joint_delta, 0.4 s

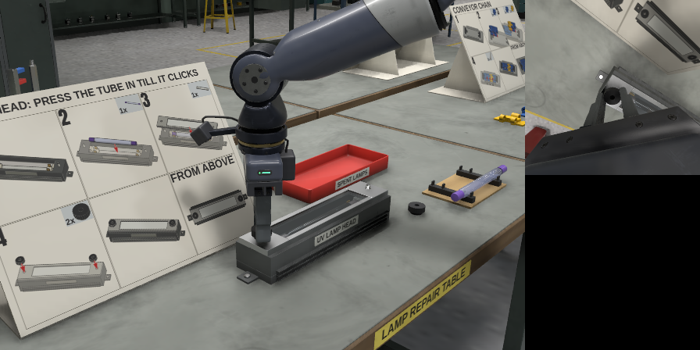R joints 8 49 65 0 66 164, 604 -78 923, 0 0 -100, 14 -99 0, 28. Torso joints 496. Base. Camera 548 700 1316, 7 -93 -37, -100 -7 0

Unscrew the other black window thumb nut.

R500494504500498197472 B500500500
